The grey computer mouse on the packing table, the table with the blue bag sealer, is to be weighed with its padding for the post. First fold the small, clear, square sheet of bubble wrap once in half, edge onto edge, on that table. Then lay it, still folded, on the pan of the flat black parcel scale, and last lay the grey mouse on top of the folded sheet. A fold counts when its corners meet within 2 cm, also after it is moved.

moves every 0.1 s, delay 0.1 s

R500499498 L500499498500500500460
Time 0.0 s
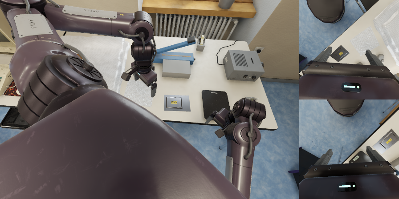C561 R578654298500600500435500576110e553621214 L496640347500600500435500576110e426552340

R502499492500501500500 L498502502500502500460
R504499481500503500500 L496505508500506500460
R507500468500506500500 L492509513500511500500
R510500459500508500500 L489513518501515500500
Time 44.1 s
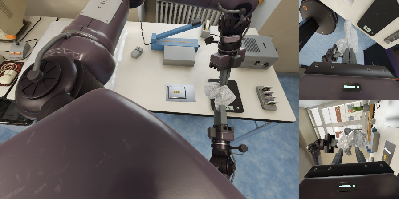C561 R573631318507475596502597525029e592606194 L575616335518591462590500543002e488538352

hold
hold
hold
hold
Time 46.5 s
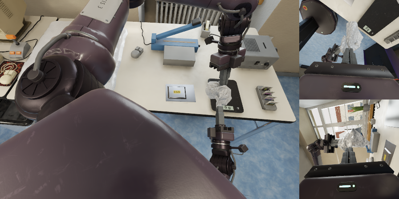C561 R573631318507475596502597525002e592606194 L575616335518591462590500543002e488538352

hold
hold
hold
hold
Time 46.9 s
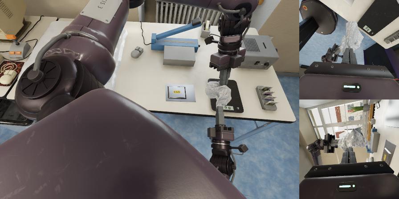C561 R573631318507475596502597525002e592606194 L575616335518591462590500543002e488538352

hold
hold
hold
hold
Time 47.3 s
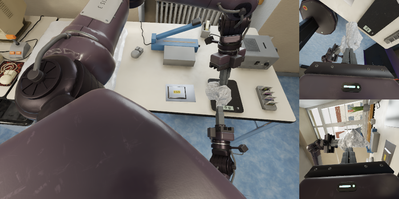C561 R573631318507475596502597525002e592606194 L575616335518591462590500543002e488538352

hold
hold
hold
hold
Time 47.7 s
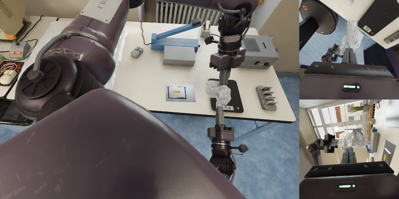C561 R573631318507475596502597525002e592606194 L575616335518591462590500543002e488538352

hold
hold
hold
hold
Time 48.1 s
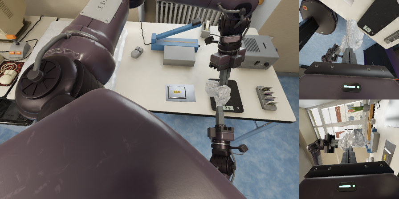C561 R573631318507475596502597525002e592606194 L575616335518591462590500543002e488538352

hold
hold
hold
hold
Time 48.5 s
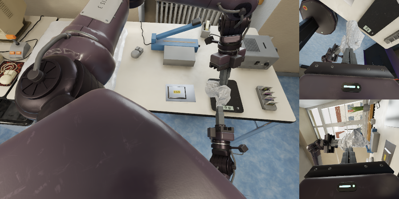C561 R573631318507475596502597525002e592606194 L575616335518591462590500543002e488538352

hold
hold
hold
hold
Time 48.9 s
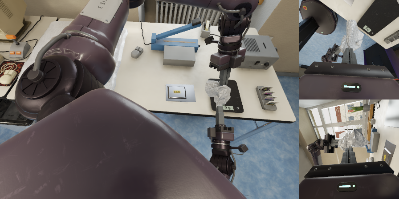C561 R573631318507475596502597525002e592606194 L575616335518591462590500543002e488538352

hold
hold
hold
hold
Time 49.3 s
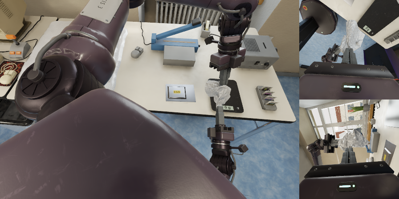C561 R573631318507475596502597525002e592606194 L575616335518591462590500543002e488538352

hold
hold
hold
hold
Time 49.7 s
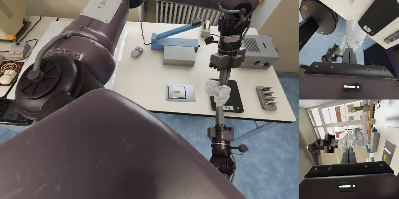C561 R573631318507475596502597525002e592606194 L575616335518591462590500543002e488538352

hold
hold
hold
hold
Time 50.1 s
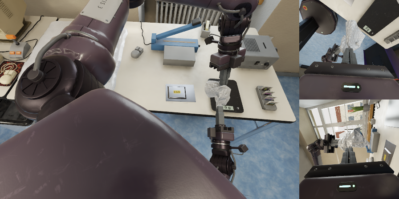C561 R573631318507475596502597525002e592606194 L575616335518591462590500543002e488538352

hold
hold
hold
hold
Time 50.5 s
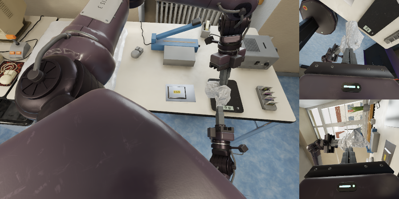C561 R573631318507475596502597525002e592606194 L575616335518591462590500543002e488538352

hold
hold
hold
hold
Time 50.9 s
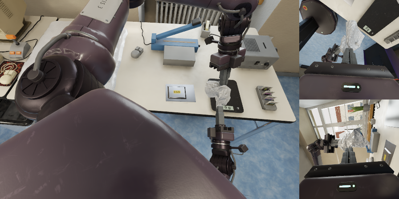C561 R573631318507475596502597525002e592606194 L575616335518591462590500543002e488538352

hold
hold
hold
hold
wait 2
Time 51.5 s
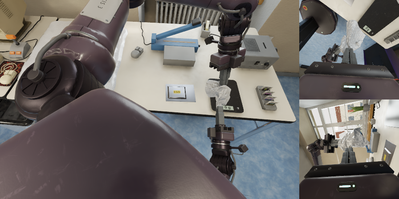C561 R573631318507475596502597525002e592606194 L575616335518591462590500543002e488538352

hold
hold
hold
hold
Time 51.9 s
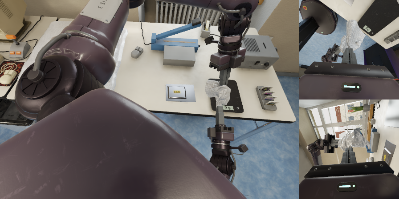C561 R573631318507475596502597525002e592606194 L575616335518591462590500543002e488538352

hold
hold
hold
hold
hold
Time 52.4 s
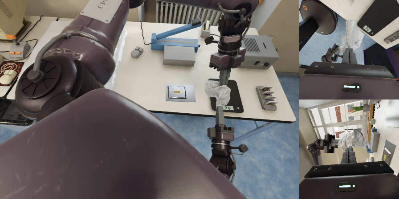C561 R573631318507475596502597525002e592606194 L575616335518591462590500543002e488538352

hold
hold
hold
hold
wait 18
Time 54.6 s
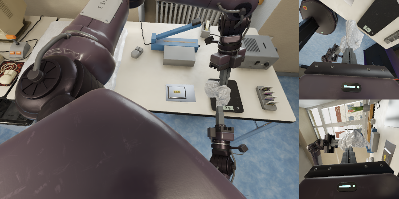C561 R573631318507475596502597525002e592606194 L575616335518591462590500543002e488538352

hold
hold
hold
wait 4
R500495497496499500500
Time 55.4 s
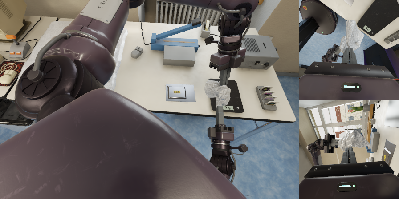C561 R573631318507475596502597525002e592606194 L575616335518591462590500543002e488538352

R500490496491498500500
R501485495487497500500
R501482493484496501500
R501481492483496501500
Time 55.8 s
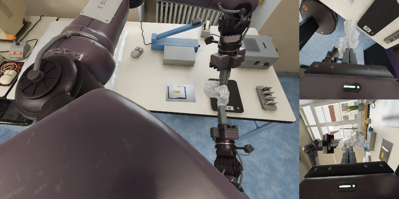C561 R574626317504490599501599510002e602596187 L575616335518591462590500543002e488538352

R500481493483496500500
R500480495482496500500e520464490
R500480497482496500500e518464494
R500480499482496500500e516466498
